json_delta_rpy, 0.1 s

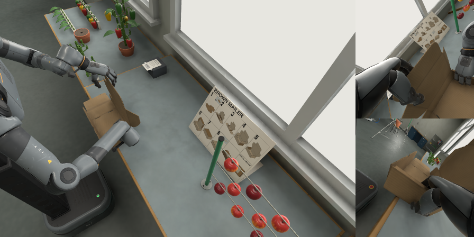R 434 -163 831, 0 10 -99, -2 99 10, 8, tips 16 41 122, 25 65 124, 6 65 123, -14 66 120. L 472 10 1095, 7 -3 -100, -93 37 -8, 53, tips 17 -11 124, 27 -81 125, 6 -81 124, -16 -81 121. Base. Camera 324 -862 1895, 34 50 -80, 84 -54 2

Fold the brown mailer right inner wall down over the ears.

{"right": {"position": {"x": 0.4, "y": 0.7, "z": 4.6}, "grip": 0.11, "thumb": {"thumb_x": 0.0, "thumb_y": -1.6, "thumb_z": 0.0}, "middle": {"middle_x": 0.0, "middle_y": 2.2, "middle_z": 0.2}}, "left": {"position": {"x": 3.6, "y": -0.1, "z": 0.8}, "rotation": {"roll": -0.4, "pitch": -2.0, "yaw": 1.6}, "grip": 0.52, "thumb": {"thumb_x": 0.0, "thumb_y": 3.3, "thumb_z": 0.0}, "middle": {"middle_x": 0.0, "middle_y": 1.9, "middle_z": 0.0}, "ring": {"ring_x": 0.3, "ring_y": 1.9, "ring_z": 0.0}}}
